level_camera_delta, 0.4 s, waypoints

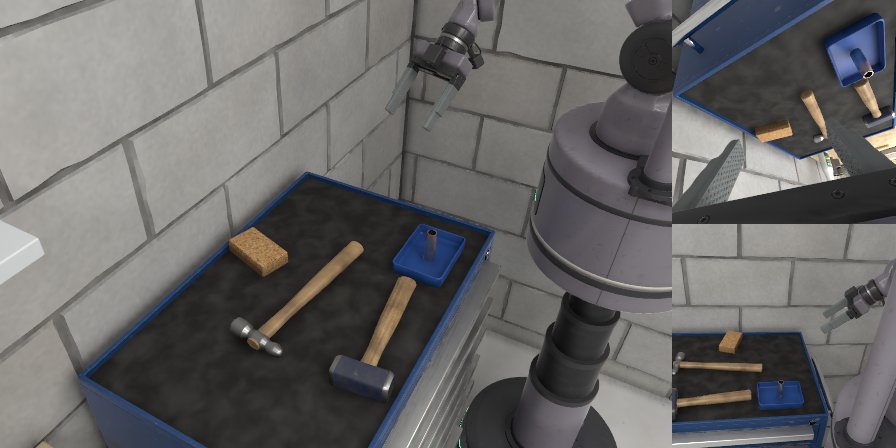R 147 548 1049, -52 72 -47, 66 -1 -75, 89. Camera 1718, 0 62 79, 100 0 0

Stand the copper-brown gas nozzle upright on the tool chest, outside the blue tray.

R552571363528481476471
